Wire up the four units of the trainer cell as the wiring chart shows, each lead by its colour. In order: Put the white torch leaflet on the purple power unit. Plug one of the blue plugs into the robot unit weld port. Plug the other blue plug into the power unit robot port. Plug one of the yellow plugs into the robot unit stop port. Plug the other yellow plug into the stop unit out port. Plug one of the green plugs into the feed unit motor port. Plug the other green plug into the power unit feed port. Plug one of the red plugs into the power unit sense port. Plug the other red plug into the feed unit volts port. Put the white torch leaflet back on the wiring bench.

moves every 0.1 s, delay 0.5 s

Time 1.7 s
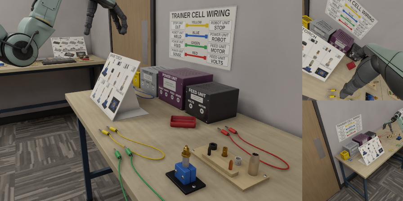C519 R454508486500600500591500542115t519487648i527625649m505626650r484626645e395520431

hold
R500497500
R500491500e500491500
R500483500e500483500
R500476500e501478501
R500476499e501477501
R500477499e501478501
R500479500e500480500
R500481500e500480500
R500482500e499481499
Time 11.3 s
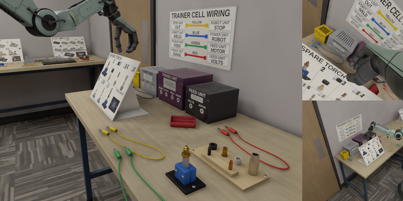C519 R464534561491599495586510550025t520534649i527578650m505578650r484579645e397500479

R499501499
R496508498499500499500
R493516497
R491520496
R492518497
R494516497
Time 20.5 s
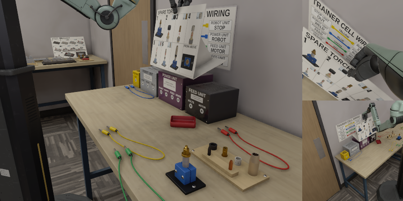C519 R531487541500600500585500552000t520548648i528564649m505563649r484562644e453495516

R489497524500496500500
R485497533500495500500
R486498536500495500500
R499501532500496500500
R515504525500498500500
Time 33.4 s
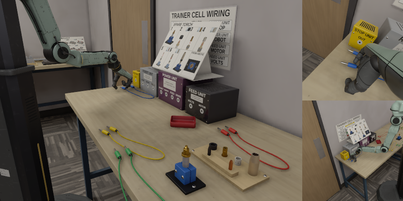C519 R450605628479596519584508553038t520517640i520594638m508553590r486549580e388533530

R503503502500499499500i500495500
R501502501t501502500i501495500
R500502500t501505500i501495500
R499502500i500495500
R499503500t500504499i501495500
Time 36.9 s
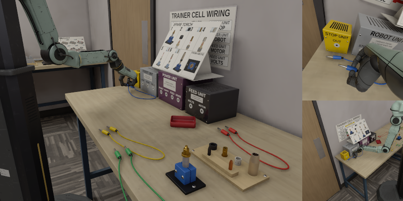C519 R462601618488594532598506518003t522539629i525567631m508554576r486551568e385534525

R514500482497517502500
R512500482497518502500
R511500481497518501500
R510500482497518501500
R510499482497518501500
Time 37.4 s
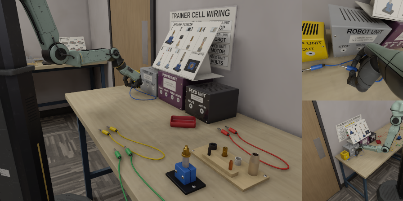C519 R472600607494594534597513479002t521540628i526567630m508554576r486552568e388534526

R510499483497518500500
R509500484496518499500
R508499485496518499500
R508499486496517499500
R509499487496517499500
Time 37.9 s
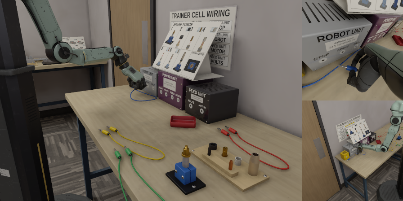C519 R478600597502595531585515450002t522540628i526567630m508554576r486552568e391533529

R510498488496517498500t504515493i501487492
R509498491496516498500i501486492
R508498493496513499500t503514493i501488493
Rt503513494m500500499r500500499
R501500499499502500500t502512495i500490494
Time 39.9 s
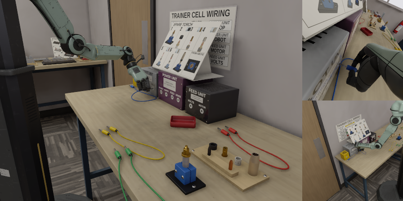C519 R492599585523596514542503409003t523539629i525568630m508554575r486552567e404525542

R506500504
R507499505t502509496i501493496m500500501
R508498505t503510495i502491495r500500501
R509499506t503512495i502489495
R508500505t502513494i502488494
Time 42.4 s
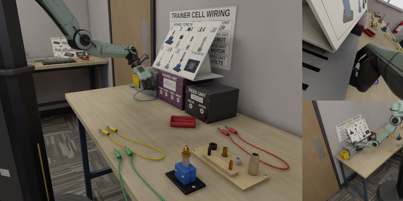C519 R498599588524596514541503409002t521540628i527567630m508554576r486552568e410520548

R492502496t500495501i500505500m500500501r500500501
R487502494t501493500i499509500m500499506r500498505
R488501495t501496500i498508500m500498509r500499506
R492500497t501500500i498504500m500498509r500499506
R495501499t500503501i498500501m499500507r500499506
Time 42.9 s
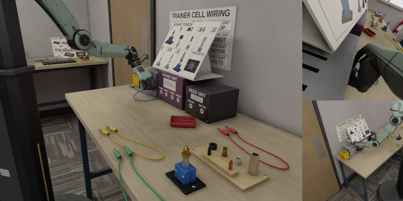C519 R498599588524596515541504409005t521538628i527569630m508554576r486552568e410520547

R499501501r500498505
Rt500502500r500499504
Rm500500501
R499497499t500498500i499502500
R495486499t500494500i499506500m500500501
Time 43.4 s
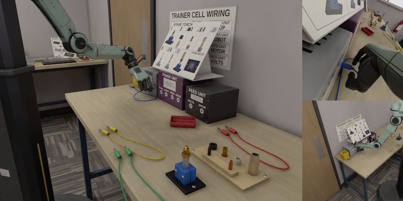C519 R493600586524596515541504409013t522533628i524578630m508552586r486550575e405524543

R492476503500498501500t500491500i499509500
R493478520502494503500t500490501i499510500
R494486539504490504500t498490506i498510505
R488495547505488503500t497489512i497510511
R480502547506488501500t498489516i498510516
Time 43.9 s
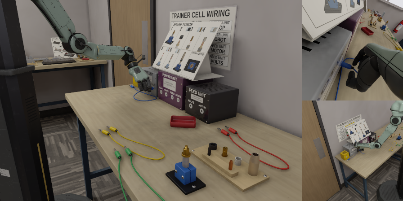C519 R493599586524596515541504409011t522535629i523578631m508552589r486549580e405524543

R474505545506488500500t499492512i499507512
R471504543505488499500
R470503542505487498500t500498502
R470503541505486497500
R471502539505485495500t500500501
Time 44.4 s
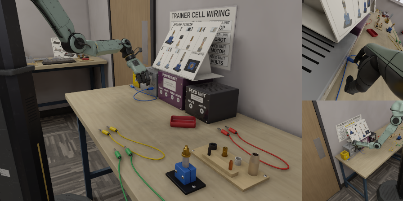C519 R486591603516596524554511417038t520517638i520596640m508553589r486549580e402524547

R473501535506484494500
R477500530506484494500
R482500526506484494500
R488501521506486494500
R494500516505488495500
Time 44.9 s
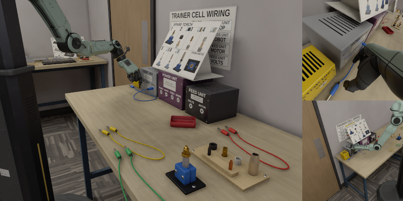C519 R470593627512593535574515434047t519511648i519601649m508553589r486549580e394525550

R498499509503493497500
R500500502
hold
hold
hold
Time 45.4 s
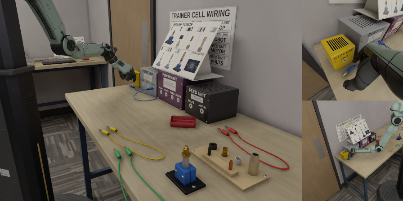C519 R460593642511588547590512457047t519511649i519601649m508553589r486549580e389527548

R502506500500500499500
R504513500499500498500
R504514500499499498500
R503513500
R501512499500500499500
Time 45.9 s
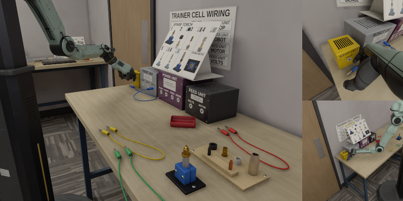C519 R459593644510586550592510463047t519511649i519601649m508553589r486549580e388528546

R500511499
R499509499500499500500
R498507498500497500500
R495504493499492501500
R493501490499486501500
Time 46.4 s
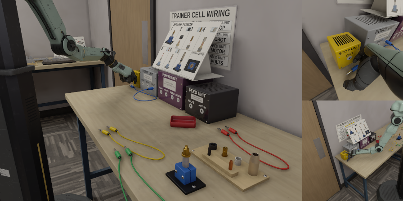C519 R461599644512586549593508464047t519511649i519601649m508553589r486549580e389527549

R492499487499483501500
R492499487499482501500
R493499488499481501500
R494500489499482501500
R496500491500485500500
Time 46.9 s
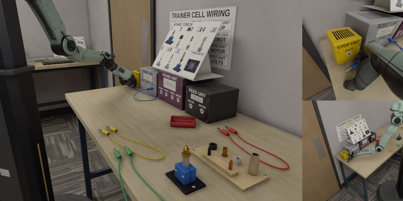C519 R459603643509587549595507470047t519511649i519601649m508553589r486549580e389528546

R497500493500488500500
R497500494499490501500
R497499494499490501500
R498499493499487500500
R497500491499484500500
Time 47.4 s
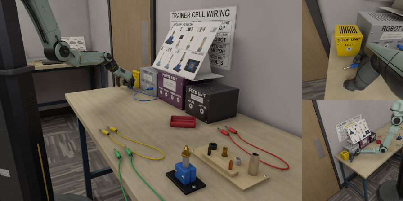C519 R454603635490588546599509506047t519511649i519601649m508553589r486549580e386533531

R498500492499486501500
R499500495499489501500
R500500496499490500500
R500500496499491500500
hold
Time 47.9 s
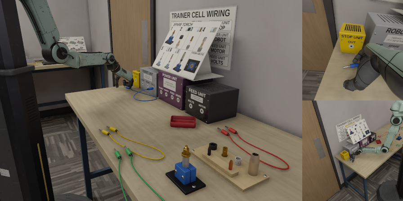C519 R452603632479589541595509529047t519511649i519601649m508553589r486549580e386534527

R500499499500499500500
hold
R500500500
hold
R501501500500499500500t500502497i500497495
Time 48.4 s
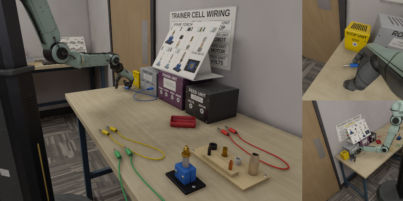C519 R452603628471589534588510547047t519511649i519601649m508553589r486549580e388534527

R503502501500497500500t500505491i500495491
R504503502501495499500i500496492
R505505503501493499500t500502494i501496492
R506506503501492499500t501503492i501496492
R507506503501492498500t502505490i502496492
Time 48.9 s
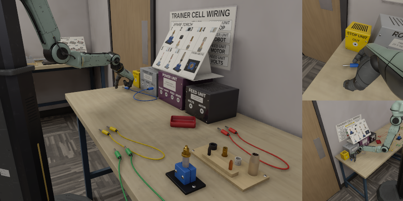C519 R452603628471589534588510547047t519511649i519601649m508553589r486549580e388534527

R508506503501491498500t502505491i501496495
R507507503501491498500t501505495i501495497
R507506503501492498500t501504498i501496499
R506506502501492499500i500496499
R505504502501493499500t500502500i500495500
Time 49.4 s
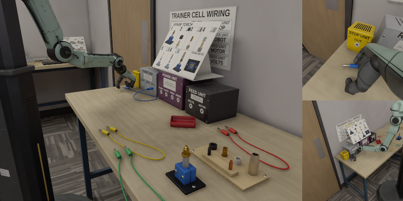C519 R454605630468589532581508558034t520519636i521592634m508553589r486549580e393532531

R504503501501495499500t500502500i500495500
R503503501501497499500t500505500i500495500
Ri500495501
R500502500t500504500i500496501
R499503500t500503500i500495501
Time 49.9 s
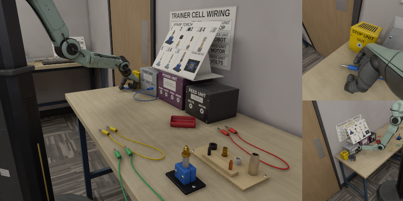C519 R458609631466590528571505571025t522525629i522585630m508553589r486549580e401529535

R499504499499500501500t500503500i501495500
R498504499t500503500i501495500
Rt500504500i501495500
Rt500504500i500495501
Rt500504500i500496500
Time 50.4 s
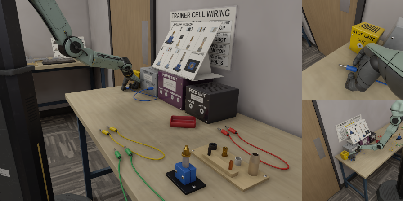C519 R459609632466590528568503573016t522530629i523579631m508553589r486549580e402528536

Rt500504500i500495500
Ri500495500
Rt500503498i501496498m500500499r500500499
R498500497500501500500t501510495i502491494m500500496r500500496
R498491494500503500500t501515492i503486491
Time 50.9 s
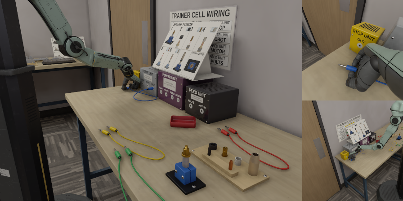C519 R459609632466590528568503573006t523536629i524571631m508552589r486549580e403527537

R499484491500505501500t501513494i502488493m500500496r500500496
R499486485499508501500t501512495i502489495m500500496r500500497
R500493485499508500500t502514494i502488494m500500496r500500497
R500497493500505500500t502515493i502486493m500500496r500501497
Rm500500496r500501497
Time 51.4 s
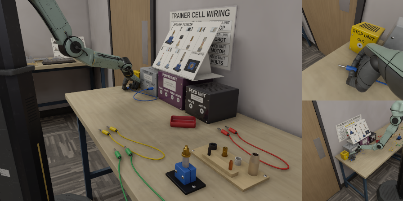C519 R459610631466590528568503573003t523538628i525568630m508553588r486549578e402528536

Rt502511495i499491495m500500496r500501497
R500501500t504507497i492496498m500500497r500501497
Rm500501497r500501497
Ri499495498r500501498
Rr500501499
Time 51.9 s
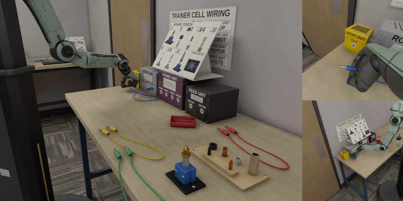C519 R459604625469590531576504564001t521539628i531566629m508553581r486549572e395532529

hold
hold
R500496490500505501500
R501492481500511501500
R503490475500514501500t502509496i501493496
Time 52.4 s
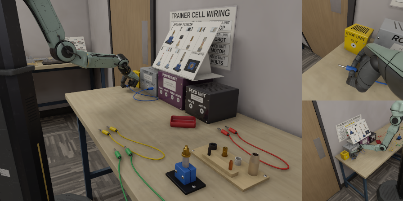C519 R459604625469590531576504564003t523538629i525567630m508554576r486551568e395532529

R507488472499516501500t502510495i501492495
R509488472499518501500t502512495i502490495
R509488473499518501500t502514494i502489494
R510488474499518501500t502515493i502487493
R510488474499518501500t502516492i502486492
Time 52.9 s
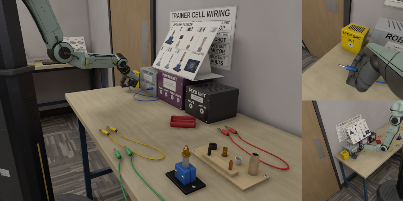C519 R459602622471590533581505558003t523538629i525567631m508554576r486551567e391533525

R510488474499517501500
R510489474499517500500
R510489475498518500500i497486491
R509490475498518501500
R510490476499518500500
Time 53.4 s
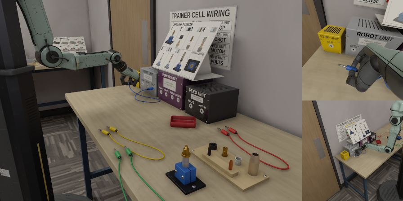C519 R465595605483589541597507525002t523539628i525567630m508554576r486551567e380536515

R510492477499518500500t504517491i501487492
R511495478498518500500
R513498479498518500500
R515502482498518500500t505517491i494487491
R516506484498518500500
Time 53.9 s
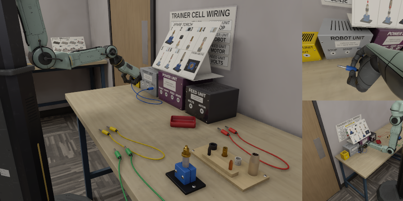C519 R472588591496590544599509491002t522539628i525566630m508554576r486551567e375537511

R517508484498518500500
R518509485498518499500i502487493
R518510486499517499500
R518511486499517500500
R517512486498518500500
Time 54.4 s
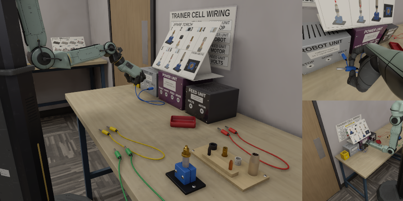C519 R479587580511591541590508458001t522539628i528566630m508554576r486551567e377537512

R518511486498518499500t503516492i501486491
R517511486498518499500
R516511486498518499500
R514509488498515499500i503487492
R512507491499512500500
